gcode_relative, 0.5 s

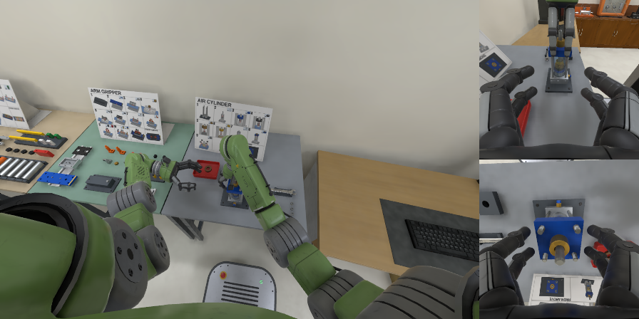R 459 81 150, 0 0 -100, 0 100 0, 82, tips 18 -49 146, 18 49 147, -18 49 146, -18 -49 147. L 461 259 160, 0 -97 -26, -100 0 0, 72, tips 18 44 147, 18 -44 147, -18 -43 147, -18 44 146. Base. Camera 106 13 831, 58 8 -81, 14 -99 0

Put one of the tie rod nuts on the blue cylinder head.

T1 G91 G1 X-4.9 Y-15.8 Z46.5 A0.0 B0.0 C0.0 S82.1
T2 G91 G1 X0.0 Y0.0 Z0.0 A0.0 B0.0 C0.0 S71.9
